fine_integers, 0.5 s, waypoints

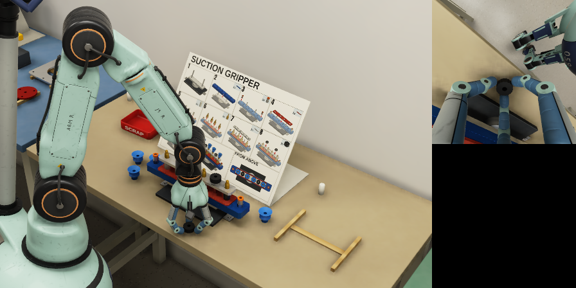R 237 -121 867, -1 1 -100, -44 90 1, 31, tips 0 -23 146, 21 12 146, -20 12 146. Base. Camera -428 -1112 1966, 49 65 -58, 81 -59 2
23674,-12136,86699,7146,-30555,-164,3090,0,-2295,14578,2057,1202,14575,-2022,1214,14563,0,0,0

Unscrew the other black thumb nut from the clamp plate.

23736,-12055,88209,6613,-30678,-163,3526,0,-2536,14674,2257,1302,14675,-2203,1303,14662,-45,-46,4
